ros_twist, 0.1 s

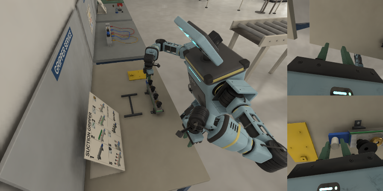R 400 -280 85, 0 0 -100, -16 99 0, 32. L 349 395 189, 0 0 -100, 3 -100 0, 40. Base. Camera 655 698 877, -15 -69 -70, -98 21 1

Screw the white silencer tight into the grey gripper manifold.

right_twist: {linear: {x: -0.001, y: 0.001, z: 0.006}, angular: {x: 0.00, y: 0.00, z: 2.13}}
right_gripper: {position: 0.032}
left_twist: {linear: {x: 0.000, y: 0.000, z: 0.000}, angular: {x: 0.00, y: 0.00, z: 0.00}}
left_gripper: {position: 0.040}
cmd_vel: {linear: {x: 0.000, y: 0.000}, angular: {z: 0.00}}
